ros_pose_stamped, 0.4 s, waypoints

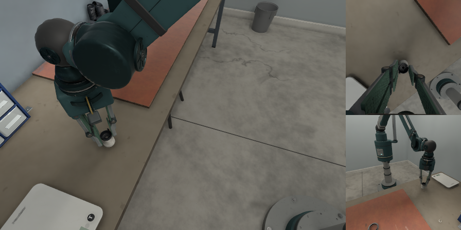R 650 792 69, 0 0 -100, 0 -100 0, 35. Camera 260 756 592, 54 -27 -79, -43 -90 1
pose: {position: {x: 0.6496, y: 0.7918, z: 0.0687}, orientation: {x: 1.000, y: 0.002, z: 0.001, w: 0.002}}
gripper: {position: 0.0349}

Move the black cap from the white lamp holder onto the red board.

pose: {position: {x: 0.6491, y: 0.7912, z: 0.0826}, orientation: {x: 1.000, y: 0.002, z: 0.001, w: 0.002}}
gripper: {position: 0.0310}
